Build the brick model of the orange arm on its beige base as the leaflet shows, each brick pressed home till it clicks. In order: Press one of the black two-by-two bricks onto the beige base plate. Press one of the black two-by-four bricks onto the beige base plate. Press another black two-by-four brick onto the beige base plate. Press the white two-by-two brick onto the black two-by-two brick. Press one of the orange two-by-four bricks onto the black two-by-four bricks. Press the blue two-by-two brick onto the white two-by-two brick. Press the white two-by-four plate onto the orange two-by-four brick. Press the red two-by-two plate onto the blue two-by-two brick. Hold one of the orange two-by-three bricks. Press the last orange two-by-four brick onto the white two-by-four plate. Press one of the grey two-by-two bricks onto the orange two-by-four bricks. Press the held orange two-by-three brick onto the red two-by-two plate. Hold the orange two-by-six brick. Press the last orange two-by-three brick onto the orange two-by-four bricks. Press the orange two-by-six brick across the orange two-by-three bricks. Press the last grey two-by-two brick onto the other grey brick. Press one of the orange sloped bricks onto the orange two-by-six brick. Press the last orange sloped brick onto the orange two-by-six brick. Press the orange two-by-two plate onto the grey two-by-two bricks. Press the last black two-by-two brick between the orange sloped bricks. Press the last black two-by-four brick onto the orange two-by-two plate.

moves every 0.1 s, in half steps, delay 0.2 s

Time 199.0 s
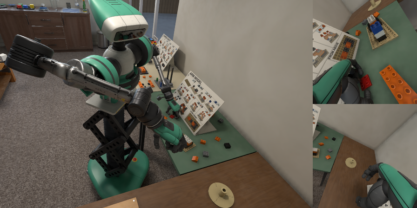C537 R524622352500600500600500498050t515514624i524579625m507579625r490541566l479539559e420558370 L555720505500600500423500564028t516483607i516424608m506456575r490460566l479461560e507631589

hold
L500500502
L500500502
hold
L498500500
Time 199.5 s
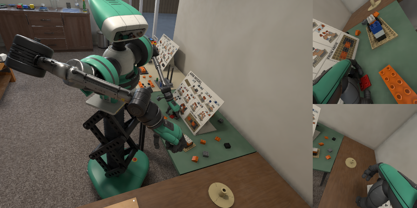C537 R524622352500600500600500498050t515514624i524579625m507579625r490541566l479539559e420558370 L555721505500600499423501564027t516482606i516424608m506456575r490460566l479461560e507631589

hold
L500500500
L500500500t500497500i500503500
Lt501495500i501505500
Li501505500
Li501505500
